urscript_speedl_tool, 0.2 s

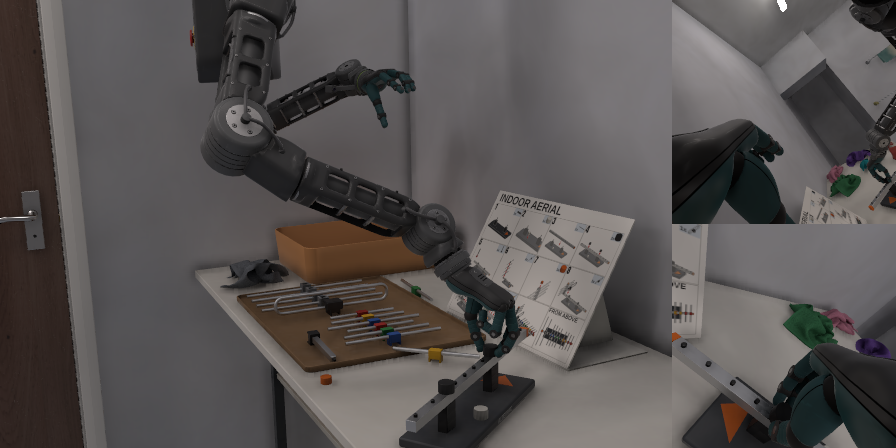R 241 485 1327, 0 100 0, 88 0 -48, 17, tips 15 30 124, 23 61 125, 6 63 126, -10 43 56. L 130 119 1973, 34 71 -61, -34 70 62, 96, tips 15 12 123, 21 -106 124, 4 -106 125, -13 -107 122. Base. Camera 579, -1 20 98, 100 4 0

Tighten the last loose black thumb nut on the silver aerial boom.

speedl(in_tool([-0.005, 0.007, -0.005, -0.02, -0.01, 1.98]), a=5) # right
rq_move(250) # right
set_thumb([0.000, 0.000, 0.000]) # right
set_index([0.000, 0.000, 0.000]) # right
set_middle([0.000, 0.000, 0.000]) # right
set_ring([0.000, 0.000, 0.000]) # right
speedl(in_tool([0.000, 0.000, 0.000, 0.00, 0.00, 0.00]), a=5) # left
rq_move(0) # left
set_thumb([0.000, 0.000, 0.000]) # left
set_index([0.000, 0.000, 0.000]) # left
set_middle([0.000, 0.000, 0.000]) # left
set_ring([0.000, 0.000, 0.000]) # left
set_base([0.000, 0.000, 0.00])
